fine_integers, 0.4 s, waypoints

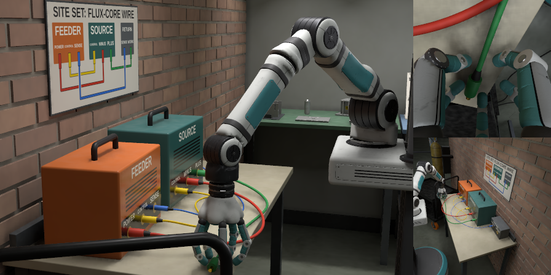R 382 533 820, -1 8 -100, -82 56 5, 59, tips 0 -38 147, 36 -12 147, 22 30 146, -22 31 146, -36 -11 146. Base. Camera 58 1760 1359, 27 -94 -20, -96 -28 1
38182,53252,81981,-14497,27523,1103,5920,0,-3751,14654,3599,-1178,14670,2206,3023,14619,-2212,3074,14647,-3560,-1134,14632,0,0,0

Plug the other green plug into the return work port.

38178,53238,81758,-14488,27513,1114,5192,0,-3251,14654,3082,-982,14666,1906,2723,14619,-1912,2674,14647,-3160,-1034,14632,12,1,2
